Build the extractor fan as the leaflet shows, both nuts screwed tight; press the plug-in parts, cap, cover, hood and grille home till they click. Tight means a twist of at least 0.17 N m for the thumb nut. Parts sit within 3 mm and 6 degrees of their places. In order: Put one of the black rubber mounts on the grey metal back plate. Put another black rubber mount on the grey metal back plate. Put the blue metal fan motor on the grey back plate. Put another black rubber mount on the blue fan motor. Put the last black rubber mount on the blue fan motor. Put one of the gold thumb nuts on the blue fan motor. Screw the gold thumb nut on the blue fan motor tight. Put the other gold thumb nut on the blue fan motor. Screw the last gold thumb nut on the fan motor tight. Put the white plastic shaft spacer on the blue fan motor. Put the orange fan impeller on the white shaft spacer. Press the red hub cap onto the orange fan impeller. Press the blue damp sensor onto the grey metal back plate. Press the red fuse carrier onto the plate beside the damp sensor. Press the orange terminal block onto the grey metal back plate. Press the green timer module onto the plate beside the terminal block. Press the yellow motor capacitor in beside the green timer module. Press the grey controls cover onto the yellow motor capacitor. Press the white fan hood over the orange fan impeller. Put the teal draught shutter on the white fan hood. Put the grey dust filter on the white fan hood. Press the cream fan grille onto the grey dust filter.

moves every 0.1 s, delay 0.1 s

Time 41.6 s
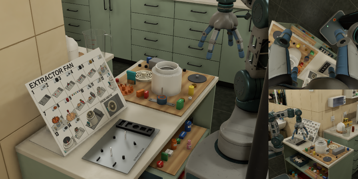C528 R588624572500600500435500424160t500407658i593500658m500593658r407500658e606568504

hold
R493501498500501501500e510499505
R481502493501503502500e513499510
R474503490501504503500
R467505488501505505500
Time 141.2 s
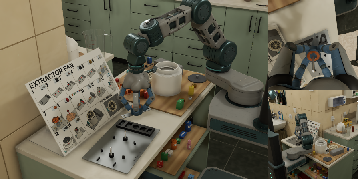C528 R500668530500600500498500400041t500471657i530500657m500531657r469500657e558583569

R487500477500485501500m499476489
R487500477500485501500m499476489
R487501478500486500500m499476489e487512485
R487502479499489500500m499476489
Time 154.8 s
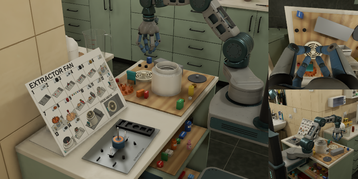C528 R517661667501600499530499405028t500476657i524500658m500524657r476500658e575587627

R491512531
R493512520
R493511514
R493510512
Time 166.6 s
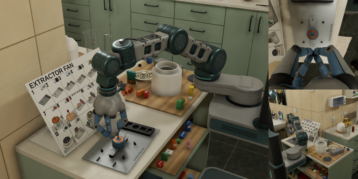C528 R478669489501600500532500405012t500485657i516500657m500516657r485500657e533600535

R500515501
R500514500
R501509499
hold
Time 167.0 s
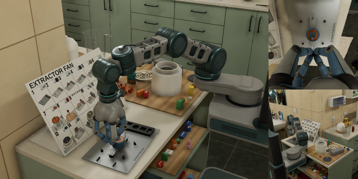C528 R478675489501600500532500405012t500485657i516500657m500516657r485500657e532603535

hold
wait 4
R499503501
R499506501
R500507502
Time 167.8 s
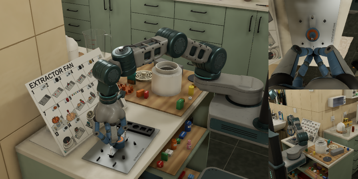C528 R478676489500600500532500405012t500485657i516500657m500516657r485500657e532603535

R500507501500500501500
R500507501
R499506501
R499504501
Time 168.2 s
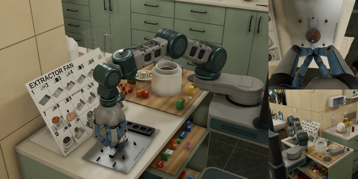C528 R477679489500600500532500405012t500485657i516500657m500516657r485500657e532604535

hold
hold
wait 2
R500500499
R500501499
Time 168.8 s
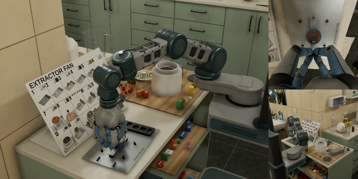C528 R477680490500600500532500405012t500485657i516500657m500516657r485500657e532604535

hold
R500501500
R501502500
R501502500
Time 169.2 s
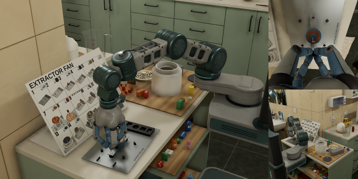C528 R477680489500600500532500405012t500485657i516500657m500516657r485500657e532605535

R500502500
hold
R500502500
hold
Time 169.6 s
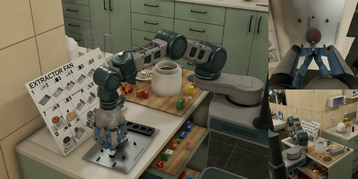C528 R477681489500600500532500405012t500485657i516500657m500516657r485500657e532605535

R500502501
R500502501
R501502500
R501503500
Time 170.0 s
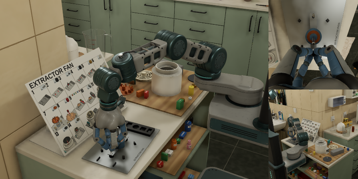C528 R477682489500600500532500405012t500485657i516500657m500516657r485500657e532605535

R500505500
R500506501
R500506501
R501505500
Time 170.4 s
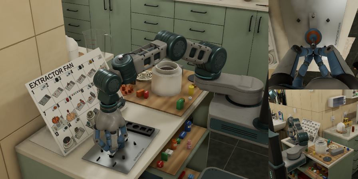C528 R477684489500600500532500405012t500485657i516500657m500516657r485500657e532606535

R501506500
R500505500
R500504501
hold
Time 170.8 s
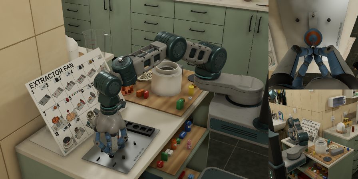C528 R477686489500600500532500405012t500485657i516500657m500516657r485500657e531607535

R500502500
R500503500
R501503500
R501502500
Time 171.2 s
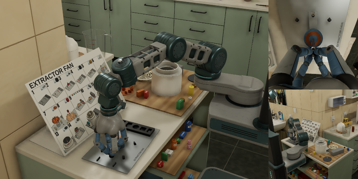C528 R477688489500600500532500405012t500485657i516500657m500516657r485500657e531607535

R500503500
R500500500
hold
hold
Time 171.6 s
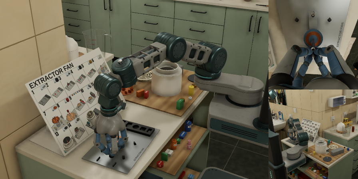C528 R477688489500600500532500405012t500485657i515500657m500516657r485500657e531607535

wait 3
Rt500506497i487499493m500488494r514499492
Rt500503499i494500497m500494497r507500497
Rt500499500i501500500m500501500r499500500
Rt500498500i503500500m500503500r497500500
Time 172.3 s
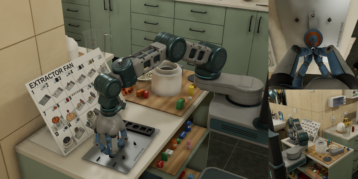C528 R477688489500600500532500405013t500484657i516500657m500516657r484500657e531607535

Rt500496500i504500500m500504500r496500500
Rt500494500i506500500m500506500r494500500
Rt500493500i507500500
Rt500493501i507500501
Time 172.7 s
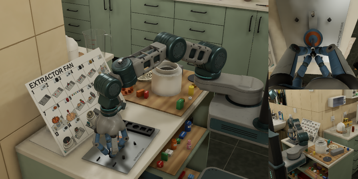C528 R477688489500600500532500405023t500479657i520500657m500522657r479500657e531607535

Rt500497501i504500501
Rt500500501i500500501
Rt500502500i499500500
hold
Ri499500500
hold
R500496501
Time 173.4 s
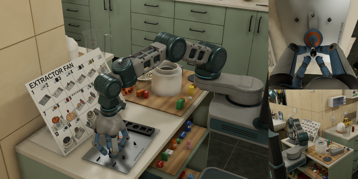C528 R477688489500600500532500405028t500476658i524500658m500524657r477500658e531607535

R500491501
R500488500
R499487499
R499487499
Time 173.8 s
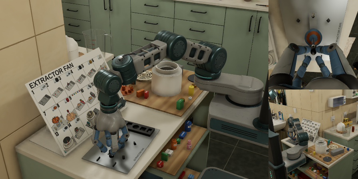C528 R477684489500600500532500405028t500476658i524500658m500524657r477500658e532606535

R500487500500500499500
R501481501
R500473501
R501469501
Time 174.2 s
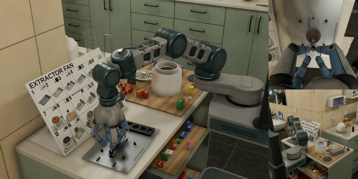C528 R477677489500600500532500405028t500476658i524500658m500524657r477500658e532603535

R501469502
R508476512
R516484527
R521489538
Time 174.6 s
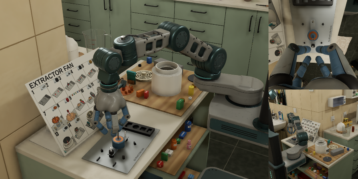C528 R480665493500600500532500405028t500476658i524500658m500524657r477500658e534598538

R522490540
R523490538e523484534
R523490538
R521491540
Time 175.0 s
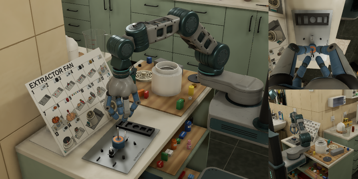C528 R489661510500600500532500405028t500476658i524500658m500524657r477500658e544589552

R518494542501501499500
R515495543501502499500
R515496544500502499500
R515496543500502500500
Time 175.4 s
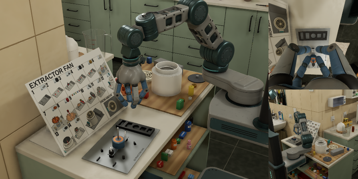C528 R497658528500600500530500405028t500476658i524500658m500524657r477500658e555582566

R516496543
R516496542500502499500
R516496543500502499500
R516496543
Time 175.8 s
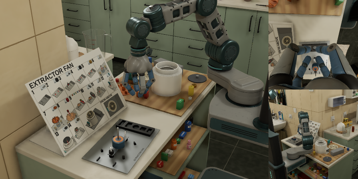C528 R504657546500600500527500404028t500476658i524500658m500524657r477500658e565577578

R517496542501502500500
R516496542
R516496544500502499500
R516497544500502499500
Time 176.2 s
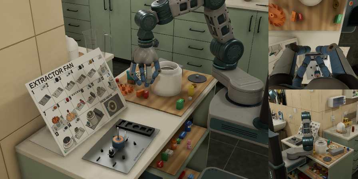C528 R511655565500600500525500403028t500476658i524500658m500524657r477500658e576573587

R516497543e523498516
R512497543501502500500
R507498546
R504499547500502499500
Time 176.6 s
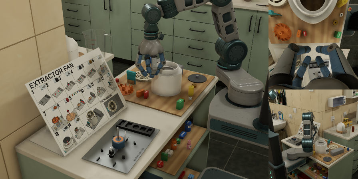C528 R517654584500600500522500403028t500476658i524500658m500524657r477500658e585572594

R503500546500502499500
R503500546500502500500
R503500547501502500500
R503500547501502500500
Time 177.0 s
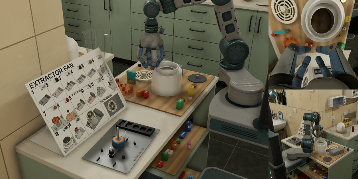C528 R518654604500600499520499402028t500476658i524500658m500524657r477500658e588572600

R502500546500502500500
R502500547500502500500
R502500547501502501500
R502500546501502501500e497508517
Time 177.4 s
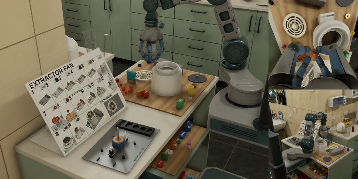C528 R519654624501600499517499401028t500476658i524500658m500524657r477500658e587573605

R503499546501502500500
R499504547501503500500
R490510547
R486514547500502500500
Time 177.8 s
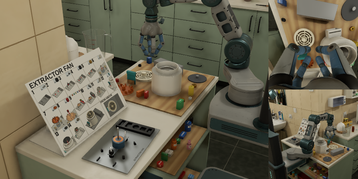C528 R519655644500600500514500401028t500476658i524500658m500524657r477500658e584577613

R486515548500503500500
R486514547501503501500
R485514547501502501500
R485513547501502500500
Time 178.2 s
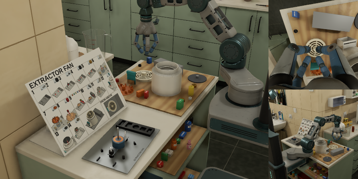C528 R513661665501600499510499401028t500476658i524500658m500524657r477500658e574586624

R486514547501502500500
R489517537501502501500
R492522524
R494524515
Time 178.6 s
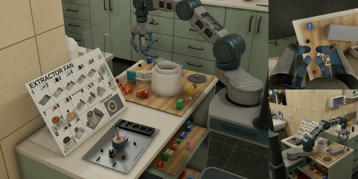C528 R509668683501600499508499400028t500476658i524500658m500524657r477500658e563598635

R493524512
R496517508
R498508503
hold
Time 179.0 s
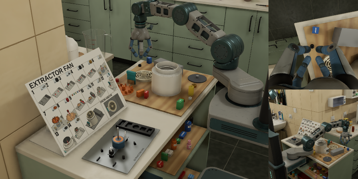C528 R506676687500600499508499400028t500476658i524500658m500524657r477500658e559605638

hold
hold
R499508501
R498517502
R497522503
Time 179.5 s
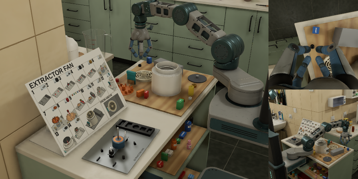C528 R506677687500600500508500400028t500476658i524500658m500524657r477500658e559606638

R498520503
R499515502e500510502
R500510500
R500508500
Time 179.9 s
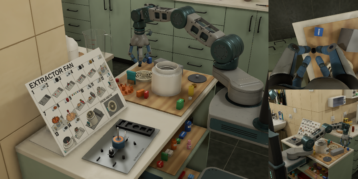C528 R505686688500600500508500400028t500476658i524500658m500524657r477500658e558610639

R500507500
R500505500
hold
hold
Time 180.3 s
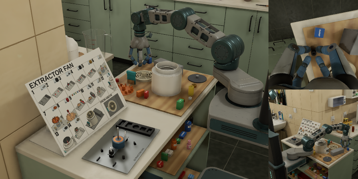C528 R506689688500600500508500400028t500476658i524500658m500524657r477500658e558612640

hold
R500501500
hold
R500502499
R500502499
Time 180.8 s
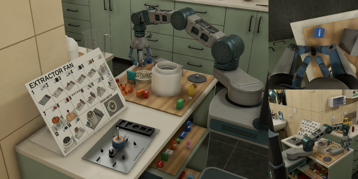C528 R506689688500600500508500400028t500476658i524500658m500524657r477500658e558612640

R500502500
R500502500
hold
R500501500
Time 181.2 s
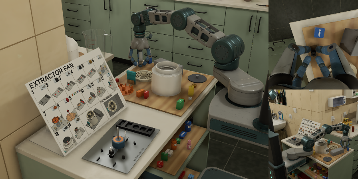C528 R506690688500600500508500400028t500476658i524500658m500524657r477500658e558612640

R500502500
R500502500
R499502500
hold
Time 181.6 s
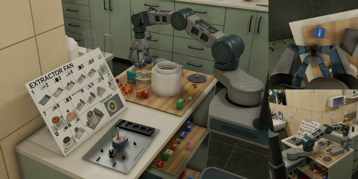C528 R505691688500600500508500400028t500476658i524500658m500524657r477500658e557612640

R500502500
R500500500
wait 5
Rt500505500i495500500m500496501r505500500
Rm500496500
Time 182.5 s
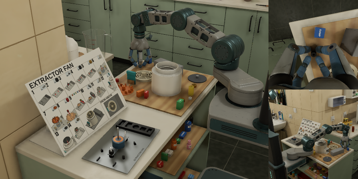C528 R505691688500600500508500400028t500477658i523500658m500524657r477500658e557612640

Rt500505500i494500500m500495500r505500500
Rt500505500i494500500m500495500r505500500
Rt500505500i494500500m500495500r505500500
Rt500505500i497500500m500495500r506500500
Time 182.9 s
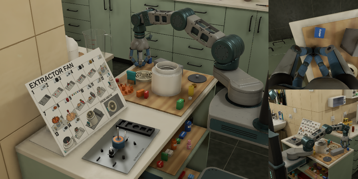C528 R505691688500600500508500400016t500483658i517500658m500518658r483500658e557612640

Rt500502499i495500498m500496498r504500498
Rt500506496i489500494m500490494r510500494
Rt500509494i484500491m500485491r515500491
Rt500510495i484500491m500485492r516500491
hold
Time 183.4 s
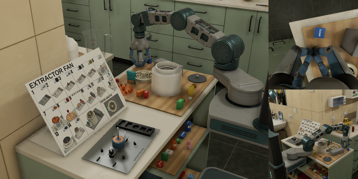C528 R505691688500600500508500400013t500485657i516500658m500517657r484500657e557612640

hold
hold
hold
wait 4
R500496499
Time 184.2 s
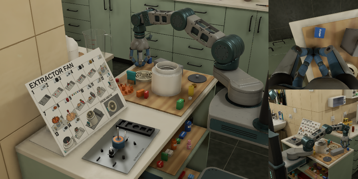C528 R505691688500600500508500400012t500485657i515500658m500516657r484500657e557612640

R501492499
R501490499
R501491499
R501491499
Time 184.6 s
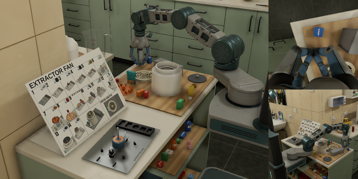C528 R506688688500600500508500400012t500485657i515500658m500516657r484500657e558611639

R501489498
R503482495
R504475491
R505471489
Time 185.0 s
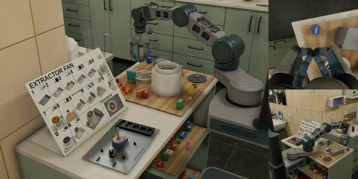C528 R506681686500600500508500400012t500485657i515500658m500516657r484500657e559607638

R506472487
R509475475
R513478462
R515479456
